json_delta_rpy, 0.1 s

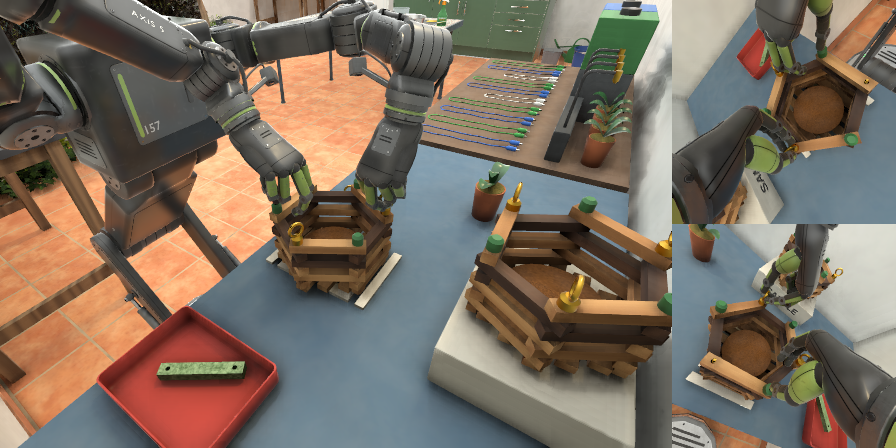R 408 -25 148, -1 0 -100, 100 1 -1, 34, tips 15 23 124, 24 71 126, 7 72 126, -10 40 66, -21 39 60. L 544 67 150, 5 33 -94, 15 93 33, 5, tips 17 -34 125, 25 -55 126, 7 -53 124, -10 -43 56, -22 -42 51. Base. Camera 758 -379 482, -45 64 -62, 83 56 -3

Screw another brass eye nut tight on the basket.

{"right": {"grip": 0.36}, "left": {"position": {"x": -0.3, "y": 0.2, "z": 0.1}, "grip": 0.28, "thumb": {"thumb_x": -0.5, "thumb_y": 6.6, "thumb_z": 0.1}, "index": {"index_x": 0.3, "index_y": -8.6, "index_z": -0.5}, "middle": {"middle_x": -0.3, "middle_y": -7.3, "middle_z": 0.4}, "ring": {"ring_x": 0.6, "ring_y": 1.6, "ring_z": 1.6}, "little": {"little_x": 0.1, "little_y": 2.0, "little_z": 2.1}}}
